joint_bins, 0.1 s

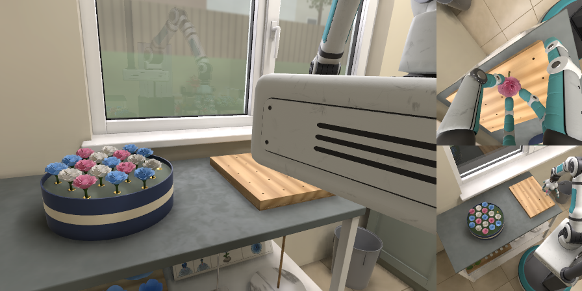R joints 43 42 106 4 30 -126, 446 -349 117, 5 1 -100, 19 98 2, 39, tips 0 -27 146, 93 -30 143, 16 22 146, -16 22 146, -93 -30 143. Torso joints 767. Base. Camera 8 370 347, 76 -59 -28, -61 -79 3

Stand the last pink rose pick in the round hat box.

126 121 130 127 132 131 39 128 128 128 128 128 128 128 128 128 128 128 128 128 128 128 128 128 128 128
